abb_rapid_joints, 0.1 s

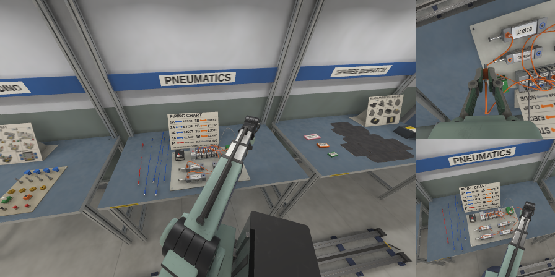R joints 103 97 80 80 -1 -97 -24, -86 -599 191, -1 1 -100, 98 20 -1, 10. Torso joints 712. Base. Camera -23 88 852, 20 -74 -65, -96 -27 0
MoveAbsJ [102.5,97.0,79.8,80.0,-0.8,-97.2,-24.4], vmax, fine, tool0;
g_MoveTo 10.3;
Set_torso [712.4];
Set_base [0.0,0.0,0.0];

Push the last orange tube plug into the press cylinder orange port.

MoveAbsJ [99.4,97.0,52.4,52.6,1.0,-85.3,-7.1], vmax, fine, tool0;
g_MoveTo 0.0;
